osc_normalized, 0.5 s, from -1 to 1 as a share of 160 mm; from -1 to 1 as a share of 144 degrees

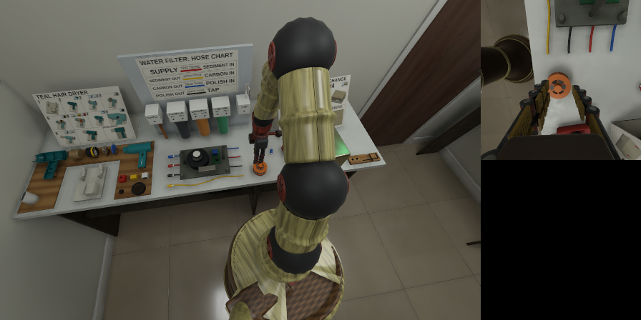R 448 -198 135, 0 1 -100, 92 -39 0, 44. Head -32 59. Camera 34 152 990, 44 -27 -86, -52 -85 0

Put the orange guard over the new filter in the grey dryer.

[-0.097, -0.120, -0.242, 0.000, 0.000, 0.000, 0.34, 0.000, 0.000]
